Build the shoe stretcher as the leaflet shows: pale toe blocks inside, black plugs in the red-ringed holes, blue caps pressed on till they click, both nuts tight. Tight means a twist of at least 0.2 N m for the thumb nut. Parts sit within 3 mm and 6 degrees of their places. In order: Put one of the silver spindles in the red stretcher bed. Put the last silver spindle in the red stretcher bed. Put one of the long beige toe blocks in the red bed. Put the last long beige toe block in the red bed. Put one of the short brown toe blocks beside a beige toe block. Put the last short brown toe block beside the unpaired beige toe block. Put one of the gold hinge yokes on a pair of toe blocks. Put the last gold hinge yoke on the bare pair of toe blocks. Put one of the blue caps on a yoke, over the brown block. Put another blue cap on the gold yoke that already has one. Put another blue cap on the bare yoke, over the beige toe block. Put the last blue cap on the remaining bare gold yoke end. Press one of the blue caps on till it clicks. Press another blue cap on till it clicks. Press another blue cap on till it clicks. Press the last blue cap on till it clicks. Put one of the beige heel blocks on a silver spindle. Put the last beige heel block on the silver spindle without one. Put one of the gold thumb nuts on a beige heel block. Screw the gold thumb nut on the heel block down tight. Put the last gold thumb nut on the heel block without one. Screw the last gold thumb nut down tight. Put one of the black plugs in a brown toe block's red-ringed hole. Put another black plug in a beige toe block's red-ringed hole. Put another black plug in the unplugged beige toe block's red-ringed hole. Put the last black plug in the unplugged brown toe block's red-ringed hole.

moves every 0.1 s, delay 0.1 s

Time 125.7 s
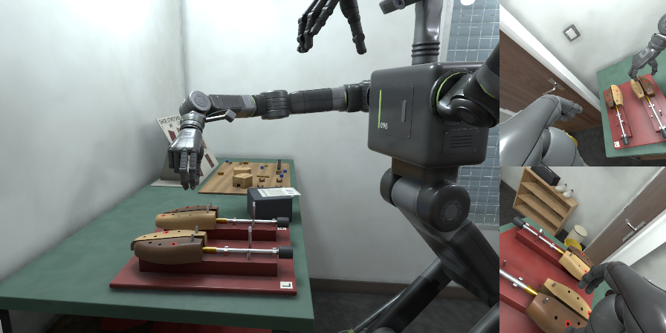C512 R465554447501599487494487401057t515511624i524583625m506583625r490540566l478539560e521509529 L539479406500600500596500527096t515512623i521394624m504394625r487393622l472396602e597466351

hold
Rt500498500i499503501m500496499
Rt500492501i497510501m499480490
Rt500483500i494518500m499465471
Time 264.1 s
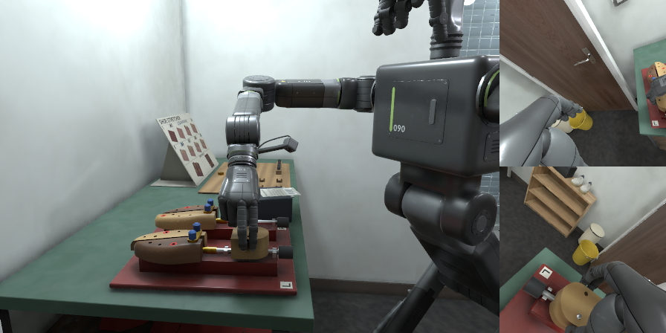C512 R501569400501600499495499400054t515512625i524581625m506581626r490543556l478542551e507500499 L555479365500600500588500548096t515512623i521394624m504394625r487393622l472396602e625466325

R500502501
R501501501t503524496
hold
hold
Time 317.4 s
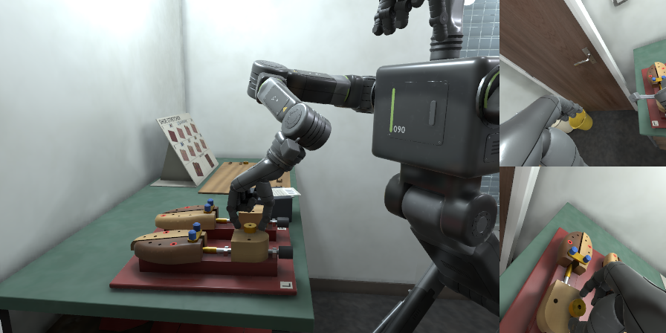C512 R501564404500600500401500512021t515522624i515572626m507543573r490540565l478540558e512491476 L556479365500600501588500548096t515512623i521394624m504394625r487393622l472396602e624466325

R501500502499442500500
R500499502499444500500e495497545
R500499501499448500500 Le502499500
R499499501499464500500
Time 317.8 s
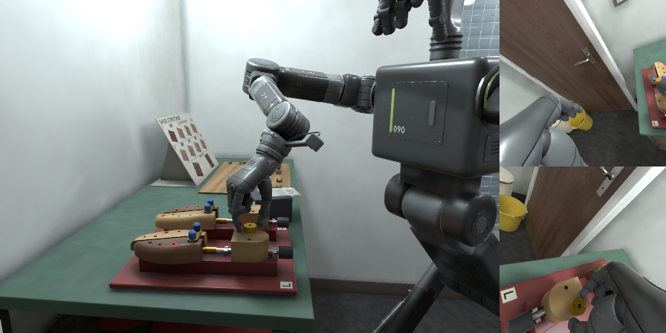C512 R501564404500600500422500437021t515522624i515572626m507544574r490540566l478540559e508489494 L555479365500600500588500548096t515512623i521394624m504394625r487393622l472396602e624466325

hold
R500500501
hold
hold
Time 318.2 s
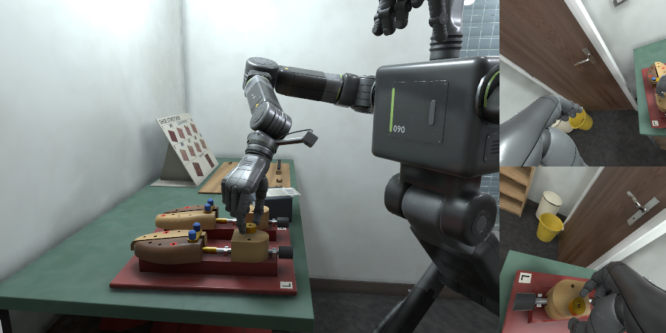C512 R501564404500600499446499416021t515522624i515572626m507544574r490540566l478540559e508488499 L555479365500600500588500548096t515512623i521394624m504394625r487393622l472396602e625466325

R500499501500502500500t500504500i500493499
R500499501500504500500
R501499501500505500500t500504500i500494500
R501499501500505500500t500504500i500496500
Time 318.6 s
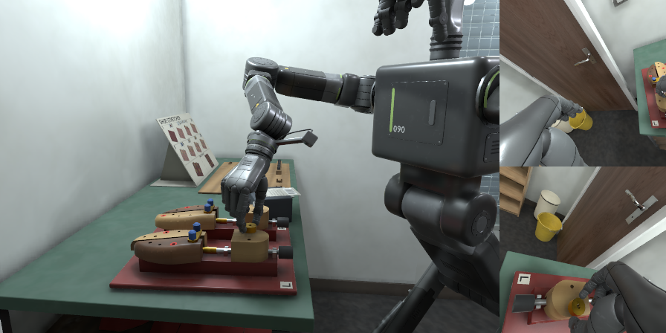C512 R501564404500600499443499417016t515525624i515567625m507544574r490540566l478540559e508488499 L555479365500600500588500548096t515512623i521394624m504394625r487393622l472396602e625466325

R501499501500505500500i501496500
R501499502500508500500t500504500i500499500
R501500502500525500500t500503499i501495499
R501500501500543500500t501509498i501489497m500500498r500500498l501500498e502501470
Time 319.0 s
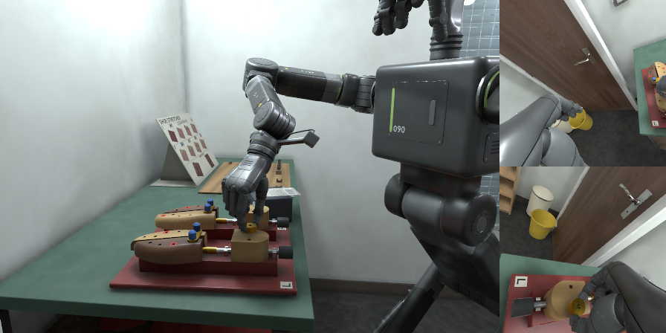C512 R501564404500600499437500422012t515527624i515565626m507544574r490540566l478540559e508488498 L555479365500600500588500548096t515512623i521394624m504394625r487393622l472396602e625466325

R501499500500554500500t502514496i503483494m500500497r500500497
R500499500500557500500i502483494m500500497l501500497
R501499501501558500500t503516496i503483495m500500497r500500497e510507450
R501498501501557500500i502484495m500500497r500500497l500500498
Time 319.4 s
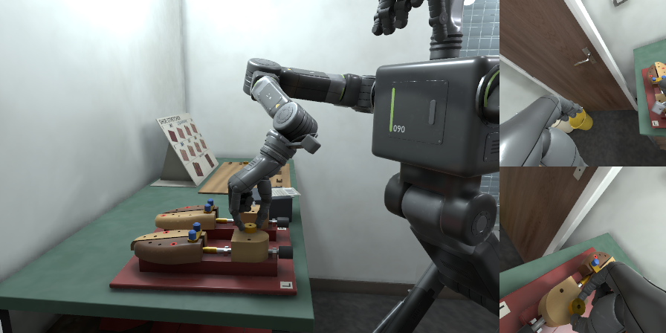C512 R501564404501600499403500476010t514528624i516563625m507544571r490540563l479540557e509490485 L555479365500600500588500548096t515512623i521394624m504394625r487393622l472396602e625466325

R501498501501558500500m500500497l500500498
R501499501500557500500m500500497r500500497l500500498e515516458
R501498500500557500500e516521461
R500498500500557500500m500500497r500501497l500501498e516528466
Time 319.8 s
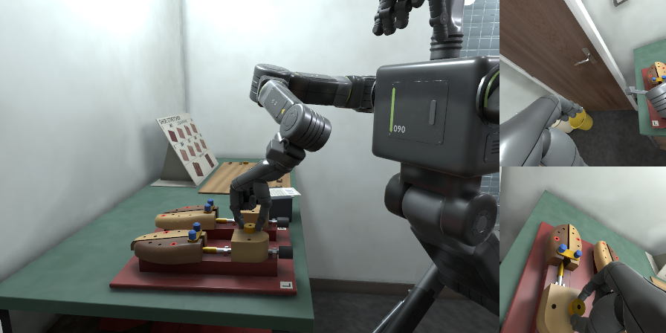C512 R501564405500600499414501551010t514528624i515563625m507544568r491540560l479540554e514495468 L556479365500600500588500548096t515512623i521394624m504394625r487393622l472396602e625466325

R500499501501558499500e518524467
R500499501501554499500t505516495m500500497l500501498e519509469
R500498500500541500500m500501498r499501499e516498476
R500498500500527501500
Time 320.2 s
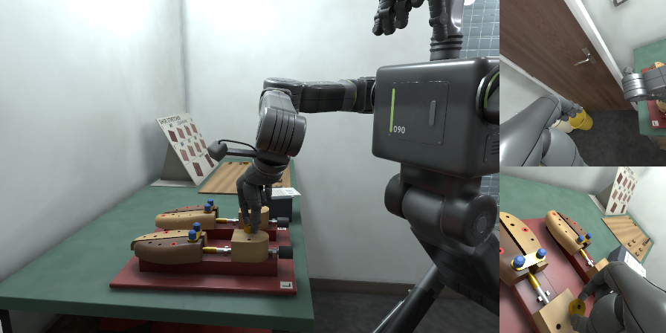C512 R501564404501600500474500596010t514528624i515563625m507544564r491541558l479541552e521503455 L556479365500600500588500548096t515512623i521394624m504394625r487393622l472396602e624466325

R499498501499519500500e507498489
R499499501499517500500r500501499l500501499e506498491
R499499501500516500500e509491490
R500499501500516500500e511486487
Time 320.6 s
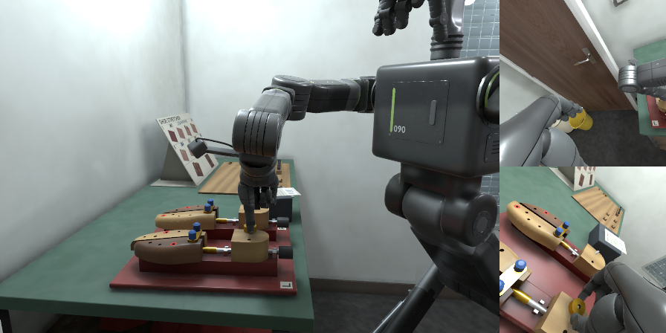C512 R502564404500600500505500600010t515529624i515564625m507545563r490542557l478541551e525502450 L556479365500600500588500548096t515512623i521394624m504394625r487393622l472396602e624466325

R499498501500515500500e515481485
R499498501499511500500
hold
hold
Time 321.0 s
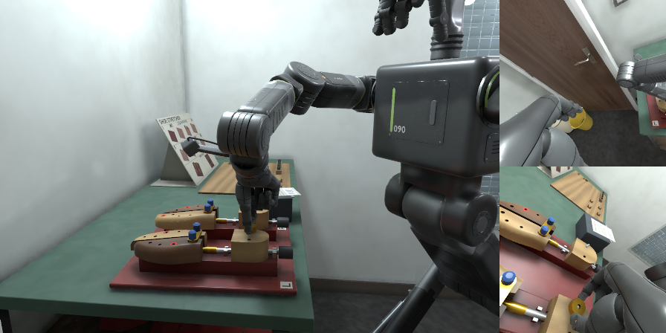C512 R502564404500600500524500597010t515529624i515563625m507545563r490542556l478542551e529497446 L556479365500600500588500548096t515512623i521394624m504394625r487393622l472396602e624466325

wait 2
Rt502508498i501492498
R499498501t501500500i500499500
Rt500499500i500501500
R499499502500496500500t500498500i500501500
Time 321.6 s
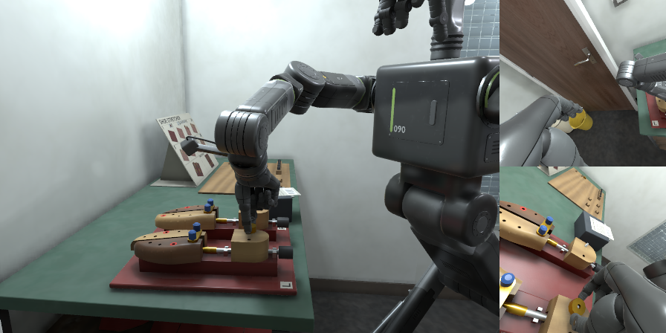C512 R501564404500600500525500597012t515528624i515565626m507545563r490542556l478542551e529497446 L556479365500600500588500548096t515512623i521394624m504394625r487393622l472396602e624466325

R500500502500478500500t500498500i500501500e495492507
R500500502500457500500t500497500i500502500e486489520
R501499501499444500500t500495500i500505500m500498503r500500503l500499503e478494529
R501499501499441500500m500499506r500499504e475503535
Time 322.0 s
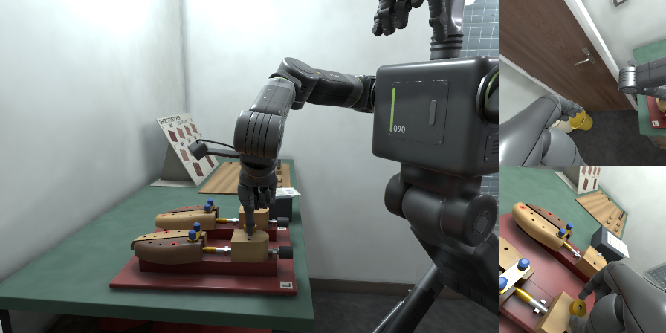C512 R501564404501600500487500599016t515525624i515567626m507545563r490542556l478542551e526494449 L555479365500600501588500548096t515512623i521394624m504394625r487393622l472396602e624466325

R501498501499442501500t500498500r500497505l501498506e476508537
R500498501499442501500m499500506r500499506l500499503
R500498500499442501500m499500506l500500503e481495540
R501499501500442501500r500501503l500500502
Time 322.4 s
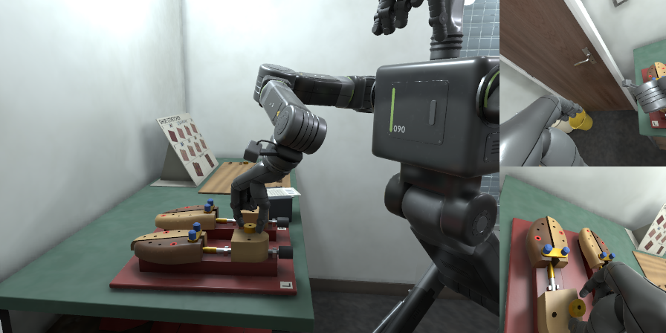C512 R501564404500600499420501560020t515522624i515571626m506543570r490540563l478540556e517495463 L555479365500600500588500548096t515512623i521394624m504394625r487393622l472396602e624466325

R501500501500441500500r500500502
R500499502500442500500
R500499502500442500500l500500501e490491548
R501499502499442500500
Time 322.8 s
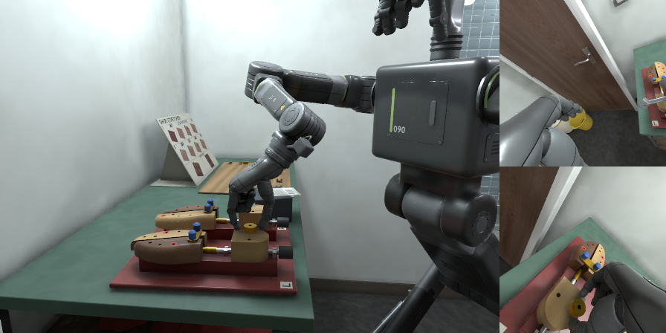C512 R501564404500600500401500483020t515522624i515571626m506543574r490540565l478540558e510492480 L555479365500600500588500548096t515512623i521394624m504394625r487393622l472396602e624466325

R501499501499443500500
R500500502499446500500l501499501e498496537
R499499501499463500500 Le499502500
hold
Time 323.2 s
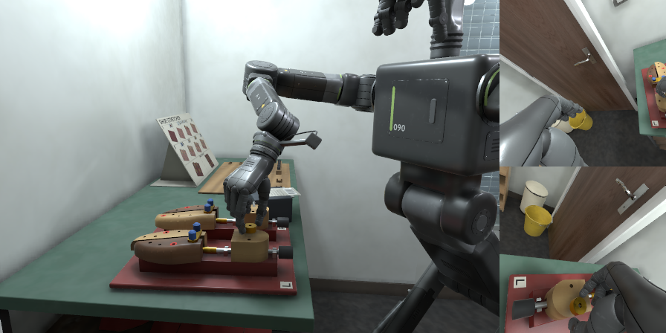C512 R501564404499600500440500420020t515522624i515571626m506543574r490540566l479539559e508490497 L555479365500600500588500548096t515512623i521394624m504394625r487393622l472396602e625465324

hold
hold
hold
hold
hold
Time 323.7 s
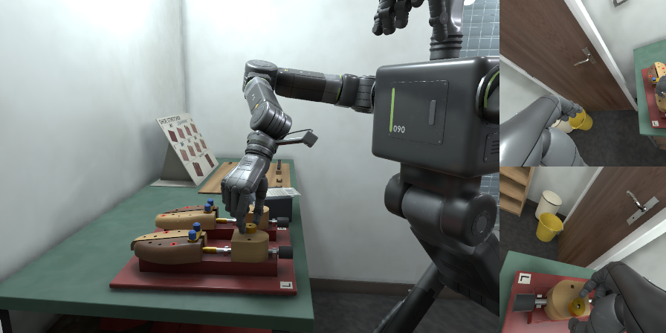C512 R501564404500600499445499416020t515522624i515571626m506543574r490540566l479539559e508489500 L555479365500600500588500548096t515512623i521394624m504394625r487393622l472396602e625466325

R501500502
hold
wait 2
R501499501500501500500t500504500i500494499
R501499501500503500500
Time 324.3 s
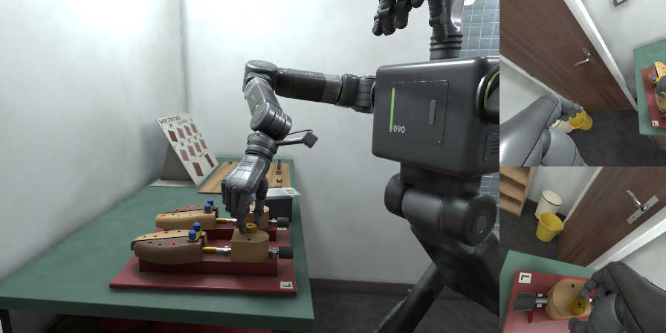C512 R501564404500600499445500417020t515522624i515571626m506543574r490540566l479539559e508490500 L555479365500600500588500548096t515512623i521394624m504394625r487393622l472396602e624466325

R501499501500505500500t500504500i500494500
R500499501500505500500t500504500i500496500
R500499501500505500500i500501500
R501499501500509500500t500503500
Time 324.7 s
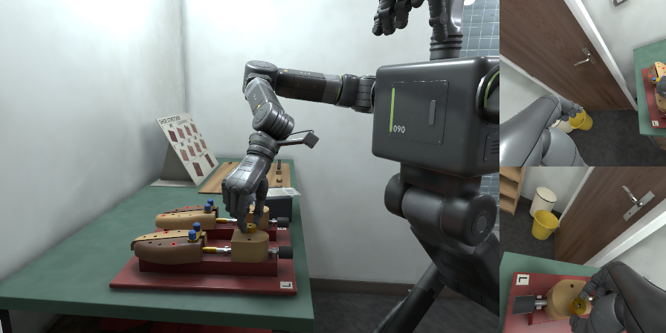C512 R501564404500600500440500420012t515527624i515566626m506544574r490540566l479539559e508490499 L555479365500600500588500548096t515512623i521394624m504394625r487393622l472396602e624466325

R501499502500525500500t500501500i500496500e500502486
R501499501500542500500t501507498i501489498m500500498r500500499l500500499
R500499501500553500500t501513496i502484495m500500497r500500497l500500497e504503459
R501498500500556500500t502515495i503483494m500500497l501500497
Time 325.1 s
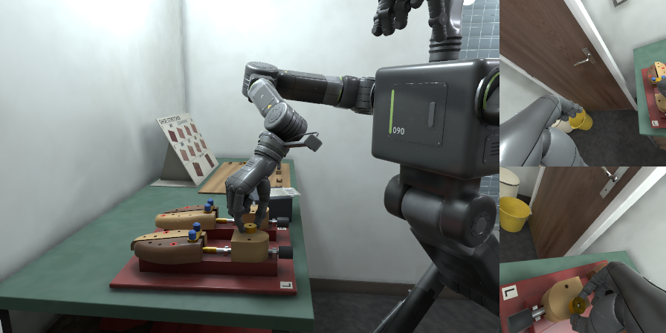C512 R501564405501600499414500449010t514529624i515565626m506544573r490540565l479539559e508491494 L555479365500600500588500548096t515512623i521394624m504394625r487393622l472396602e624467325

R501498500500558500500t503516496i503483495m500500497r500500497e510504450
R501498500501558500500i502485496m500500497r500500497l501501498
R501498500501557500500m500500497l500500498
R501498500501557500500t505517495m500500497r500500497l500500498e516515456
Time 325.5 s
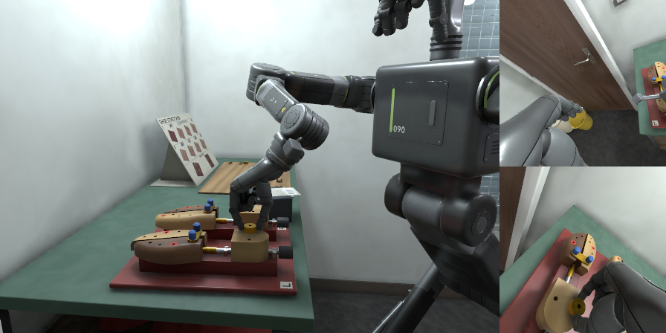C512 R501564405501600499403501524010t512529624i516563625m506544569r490540561l479540555e511493476 L556479365500600500588500548096t515512623i521394624m504394625r487393622l472396602e624466325

R500498500500557500500t506517495i502485495m500500497r500500497l500500498e516522462
R500498500500557500500
R500499501501557500500m500500497r500501498l500501498e519519466
R500498501501555500500e520503468
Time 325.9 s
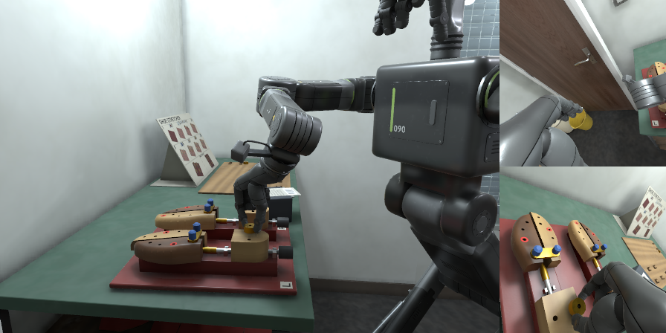C512 R502564405500600499447501585010t512529624i515563626m506544566r491540559l479540553e517502462 L556479365500600500588500548096t515512623i521394624m504394625r487393622l472396602e624466325

R499498501500542500500t506516496m500501498r499501498e515496476
R498498501500528500500
R498498501499519500500t506516495m500501499r499501499l500501499e507498490
R498498501499517500500
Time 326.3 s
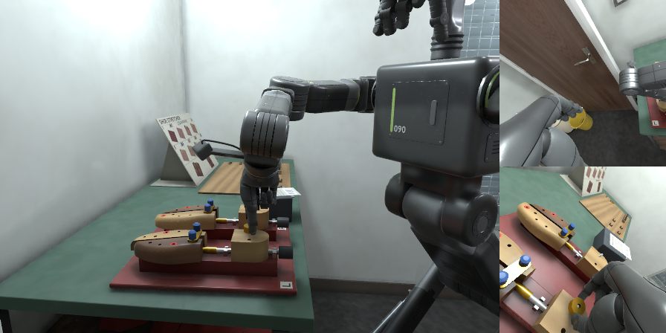C512 R502564404501600500496500600010t513529624i515563626m506545563r490541557l479540552e523502452 L556479365500600500588500548096t515512623i521394624m504394625r487393622l472396602e624466325

R499498502500517500500e508491489
R499500502500517500500r500502499e512482485
R498498502500515500500e514479483
R497497502499510501500
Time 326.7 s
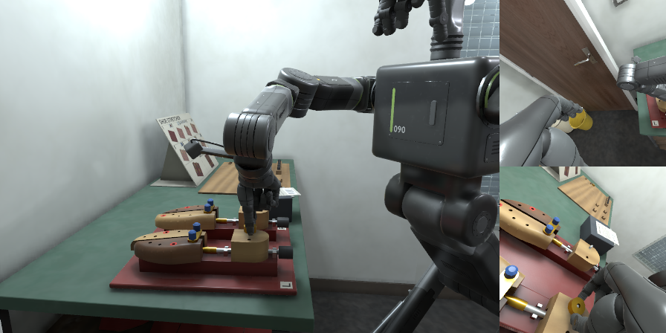C512 R502564404501600500519500598010t515529624i515563625m506545563r490542556l478541551e527499448 L556479365500600500588500548096t515512623i521394624m504394625r487393622l472396602e624466325

hold
R498498502499501500500
hold
R500499501
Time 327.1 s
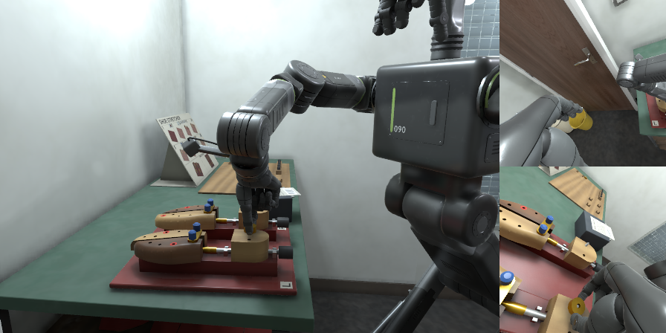C512 R502564404500600500524500597010t514529624i515563625m506545563r490543556l478541551e529496446 L556479365500600500588500548096t515512623i521394624m504394625r487393622l472396602e624466325

hold
hold
hold
hold
R501499501
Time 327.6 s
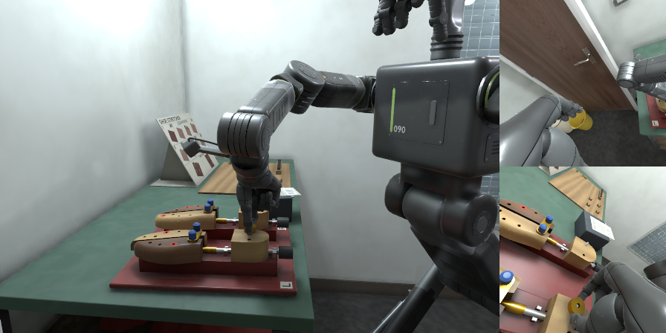C512 R502564404500600500524500597010t515529624i515563625m506545563r490543556l478541551e529496446 L555479365500600500588500548096t515512623i521394624m504394625r487393622l472396602e624466325

hold
R500499502
R500499502500500500500
R499498502t501510498i501491498
R498498502t500502500i500498500
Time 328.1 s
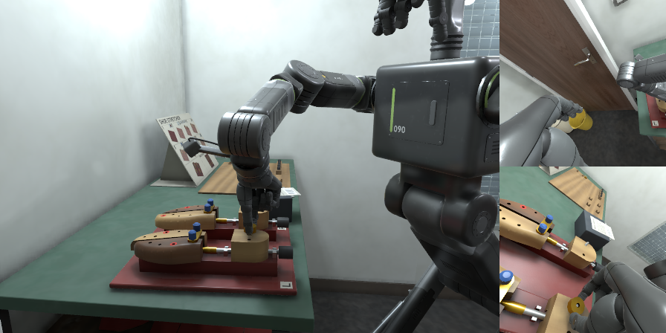C512 R502564404500600500524500597010t516529624i515563625m506545563r490543556l478541551e529496446 L555479365500600500588500548096t515512623i521394624m504394625r487393622l472396602e624466325

R497497503t500499500i500501500
R497498503t501499500i500501500
R498499503500492500500t501498499i500501499
R500501502500471500500t501498500i500502500e493491509
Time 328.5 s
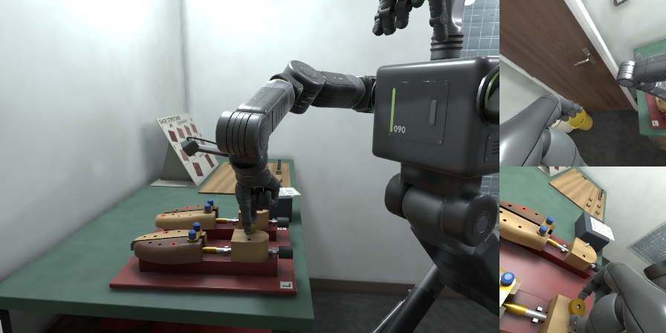C512 R501564404500600500524500597014t515526624i515565626m506545563r490543556l478541551e529496446 L556479365500600500588500548096t515512623i521394624m504394625r487393622l472396602e624466325

R501500501499452500500t500495500i500506500m500499503r500498502l500499501e483491522
R502499501499443500500t500495500m500498504r500499504l500499503e477497531
R501498501499442500500t499498500m500498508r500497504l501497504e475508536
R500498501499442501500m500499507r500499506l501499505e476511538
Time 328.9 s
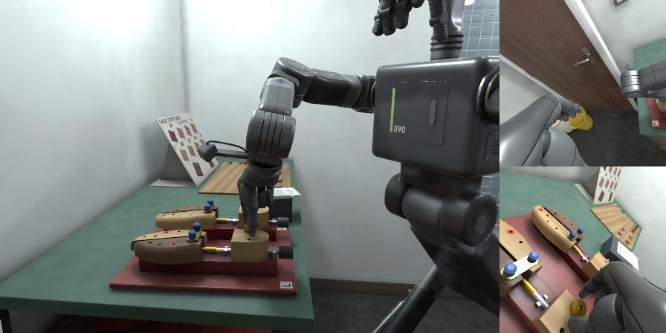C512 R501564405501600500471501596020t516522624i515570626m506544565r490542558l478541552e523494453 L556479365500600501588500548096t515512623i521394624m504394625r487393622l472396602e624466325

R499498500499442501500m500500506r500499503
R500499500499442501500m500501503r500500503l500500503
R501499501500442501500r500500502
R502499502500442501500m500501501r500500502l500500502
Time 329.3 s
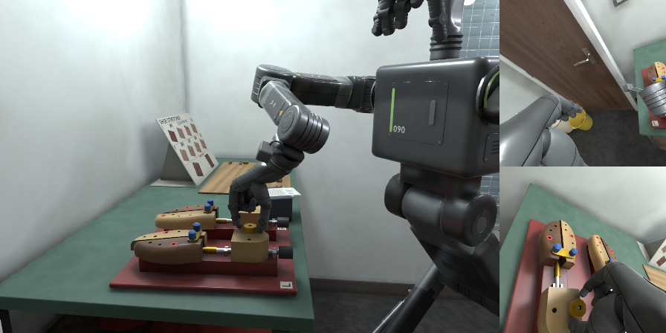C512 R501564404501600499411501545020t515522624i515572626m506543573r490540563l479539557e514494469 L555479365500600500588500548096t515512623i521394624m504394625r487393622l472396602e624466325

R501499502500442500500m500500501r500500502
R500499502499441500500r500500502e490495550
R500499502499441500500
R500499502499442500500e496496545
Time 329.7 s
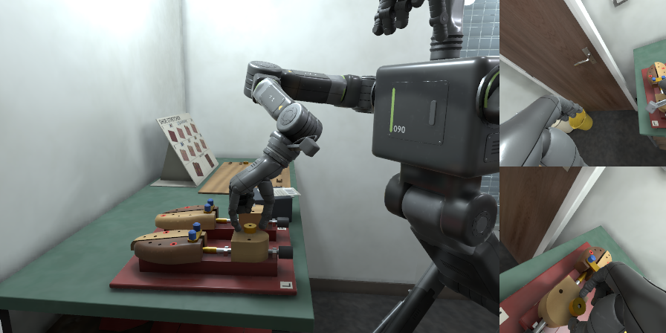C512 R501564404500600500405500468020t515522624i515572626m506543574r490540565l478539559e509491487 L556479365500600500588500548096t515512623i521394624m504394625r487393622l472396602e624466325

R500499501499451500500
R499499501499470500500
hold
R500499500
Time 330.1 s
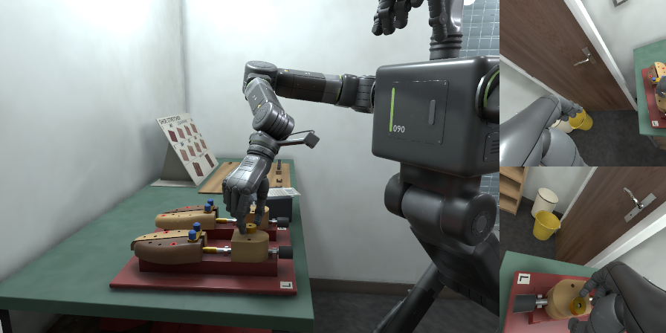C512 R501564405500600500444499417020t515522624i515572626m506543574r490540566l478539559e508490500 L555479365500600500588500548096t515512623i521394624m504394625r487393622l472396602e625466325

hold
hold
hold
R501499502500502500500t500504500i500495500
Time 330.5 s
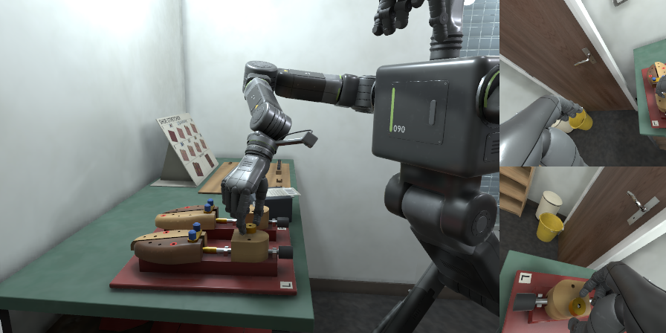C512 R501564404500600499446499416020t515522624i515572626m506543574r490540566l478539559e508490500 L555479365500600500588500548096t515512623i521394624m504394625r487393622l472396602e625466325

R501499502500504500500t500505500i500494500
R501499501500505500500i500494500
R500499501500505500500t500504500i500494500
R501499501500505500500t500504500i500498499
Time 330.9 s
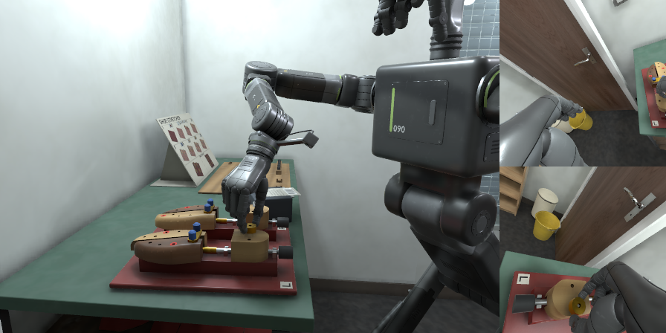C512 R501564404500600499441500419013t515527624i515566626m506543574r490540566l478539559e508490500 L555479365500600500588500548096t515512623i521394624m504394625r487393622l472396602e625466325

R501500502500509500500t500504500i500499499
R501500502500525500500t500502499i500493498e501498483
R500499501500543500500t501507498i502486497m500500498r500500498l501500499
R501499500500554500500t502513496i503481495m500500497r500500497l501500497
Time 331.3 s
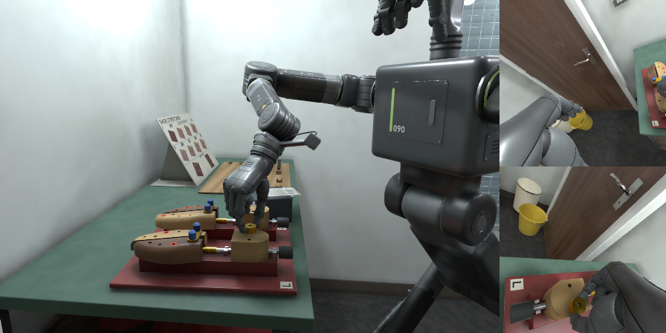C512 R501564405500600499424500435011t514528624i515565625m506543574r490540566l478539559e508490497 L555479365500600500588500548096t515512623i521394624m504394625r487393622l472396602e625466325

R501499500500557500500t503515496i503482495m500500497e506506454
R502498500500557500500t503516496m500500497r500500497
R502498500501557500500m500500497r500500497l501500498e512509452
R501498500501557500500t504517495m500500497l501501498
